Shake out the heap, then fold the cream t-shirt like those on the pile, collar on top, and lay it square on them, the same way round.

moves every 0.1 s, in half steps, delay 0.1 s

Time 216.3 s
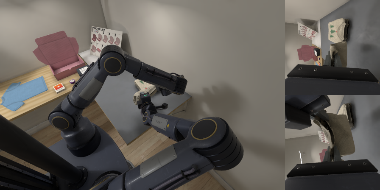C547 R483642387479527594506596473007e528576281 L504641403460559570529581449008e461565356

R495494568e475498552 L495494571
R495494568e475500552 L495494568499502499500
R494494569e479510550 L494496569
R494496569 L495496571
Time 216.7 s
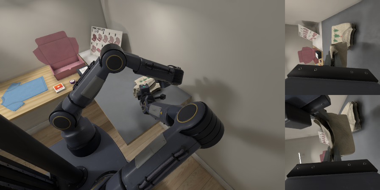C547 R483641401479527594506596473007e522575292 L503640418460559570529581449008e460567362

R495500568 L495498571
R497502569e476520550 L495498571
R494500569 L494498569
R492498571 L494500569
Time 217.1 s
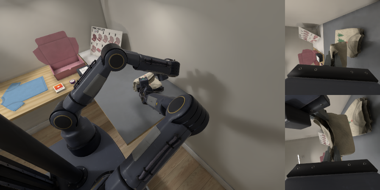C547 R482641416479528594506596473007e518579302 L502640433460559570529581449008e459570369

R494502572 L495502571
R494502569 L495504568
R491502566 L494502566
R490502565 L491502566
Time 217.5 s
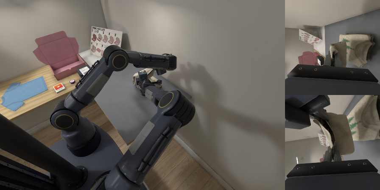C547 R480642432479528594506596473007e513586312 L502641448460559570529581449008e459575375

R487502565 L490504565
R487504565 L486508563
R486512558 L484514559
R486520549 L485518551
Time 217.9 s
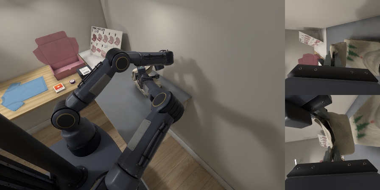C547 R478643446479528594506596473007e508596320 L499642462460559570529581448008e459582382

R489518535 L489518535
R494512520 L492512521
R498504507 L495504510
hold
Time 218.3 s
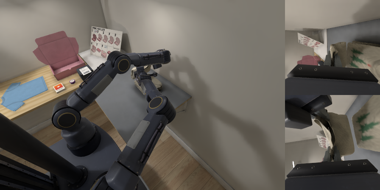C547 R476647455479528594506596473007e504607326 L497646471460559570529581449008e459588386

hold
hold
hold
hold
R497496494 L500498494
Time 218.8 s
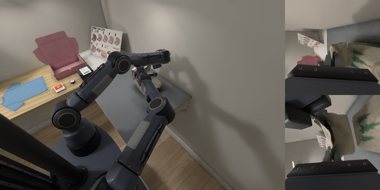C547 R476647455479528594506596473007e504608326 L497646472461559570529581449008e459588386

R499496493 L500496492
R499496493
hold
hold
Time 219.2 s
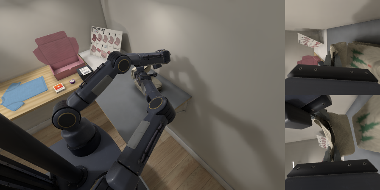C547 R476647455479528594506596473007e504608326 L497646471461559570529581449008e459588386

hold
hold
hold
R500502494 L500504497
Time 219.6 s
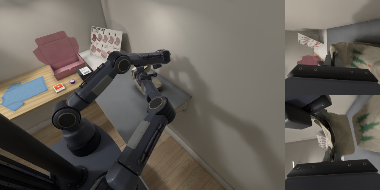C547 R476647455479528594506596473007e504608326 L497646471461559570529581449008e459588386

R500510494 L502512496
R502516493 L502518493
R503520489 L503522489
R505522485 L506522486
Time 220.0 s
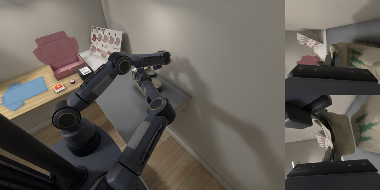C547 R476649454479528594506596473007e505609326 L497649471461559570529581449008e460589386

R508522482 L509522483
R513520479 L510518482
R513518476 L513518479
R515516475e527520479 L515516475
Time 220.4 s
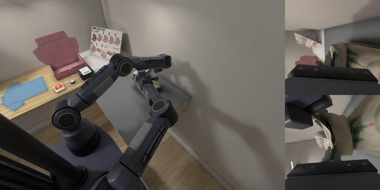C547 R478654451479528594506596473007e507611324 L499654468461559570529581449008e461591385

R513514473e527518479 L516516474
R513516473e526520481 L515516475
R513516476e522516482 L513518476
R512520478e519522488 L511518476
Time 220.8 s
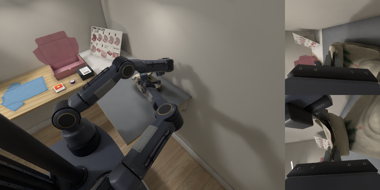C547 R482657447479527594506596473007e512613321 L503658464461559570529581449008e464594383

R512520481e516520488 L510520479499500501500
R512522481 L510520479
R513524479 L510524479
R510522479 L510524482
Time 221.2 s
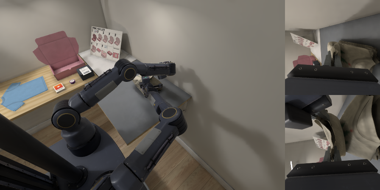C547 R485663443479528594506596473007e516616318 L505662460460559570529581448008e466597381

R506524480 L509526483
R506526486 L507526485
R506524489 L506524486
R506524489 L506524489
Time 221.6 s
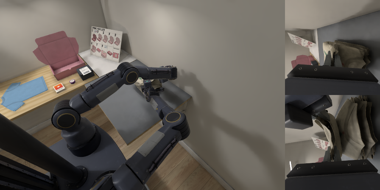C547 R487668440479528594506596473007e519620315 L507668457460559570529581448008e468601380

R502522490 L505522490
R502516493 L502516493
R500510494 L500510494
R499504496 L500504497
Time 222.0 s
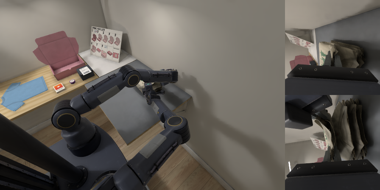C547 R488673438479527594506596473007e520625314 L509673455460559570529581448008e469605379

hold
hold
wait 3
R499498499 L496498498
hold
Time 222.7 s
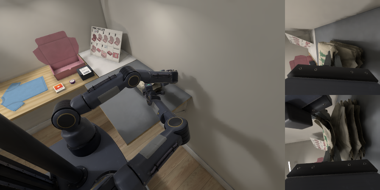C547 R488674438479527594506596473007e520626314 L509673455460559570529581448008e470605379

hold
R497498497 L499498499
hold
hold
R497500497 L497500497
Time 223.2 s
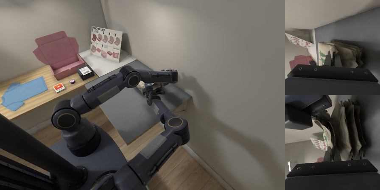C547 R488674438479527594506596473007e520627314 L509674455460559570529581448008e469605380

R497502494 L499502496
R497506494 L499506496
R500508494 L500508494
R500510494e503530492 L500508494
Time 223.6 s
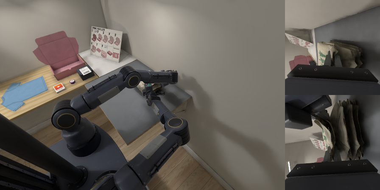C547 R488675438479527594506596473007e520627314 L509675455460559570529581448008e470606379

R499510493e503528492 L500508494
R499510493e502520496 L499508496
R497510494e500510497 L499506496
R497508494e500504500
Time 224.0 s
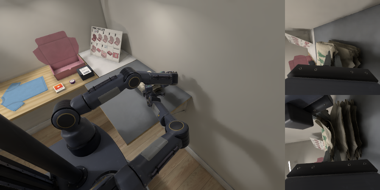C547 R488676438479526594506596474007e520631312 L509676454460559570529581448008e470607379

Re500504500
hold
hold
R497502494497498500506 L497498500500500500514
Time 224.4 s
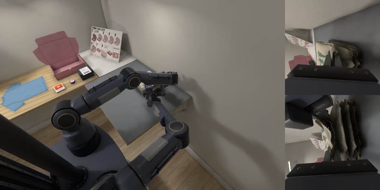C547 R488676438479526594506596474007e520631312 L509676454460559570529581448008e470607379

R497500497497498500514 L497496500
R497496497 L496494501
R497492500499500499522 L494490503499500499522
R496494498 L496490504
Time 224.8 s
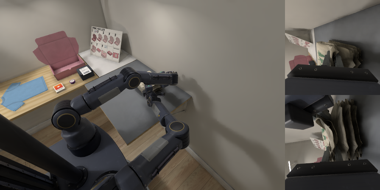C547 R488675438479527594506596474021e520632312 L509676454460559570529581449020e470607379

R497500497 L497492503
hold
hold
R497502497
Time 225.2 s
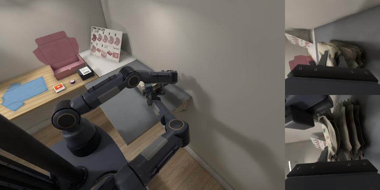C547 R488674438479527594506596474029e520629313 L508675455460559570529580448030e469606380

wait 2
R497498497497500500503 L497496497501500499505
R497494494497500500504
R499492490 L500492494
R500492486 L503490492
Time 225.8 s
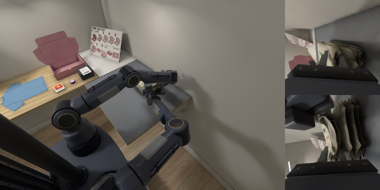C547 R488673438479528594506596473032e520627313 L508674455460559570529581449030e469605380

R502490484 L506490486500500500505
R503490480 L508490482500500500497
R502492476 L509490478
R503494475 L511490476
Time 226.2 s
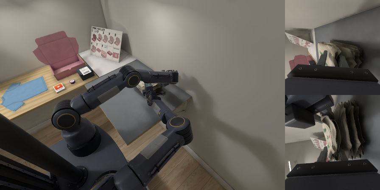C547 R489672435479528594506596473033e522623312 L510673453460559570529581449035e470604378

R503494475 L511490476500500500507
R502494473 L509488475
R503494475 L511488476
R503494475 L509490478
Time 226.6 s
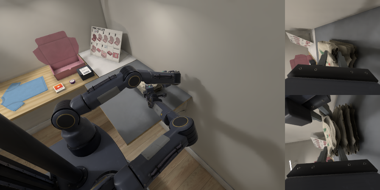C547 R490671430479528594506596473033e524619309 L512671448460559570529581448032e471603376

R503494477 L508492479
R502494479 L508488479
R502494479 L509488478
R502494479 L509490480
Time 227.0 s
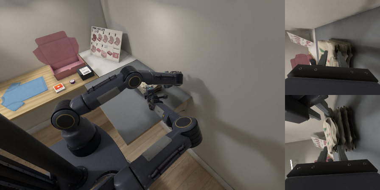C547 R491671426479528594506596473033e526615306 L514669444460559570529581448032e472602374

R502494479 L509492480
R502494476 L508490479
R502492476 L509490478
R503494477e512500483 L509488480
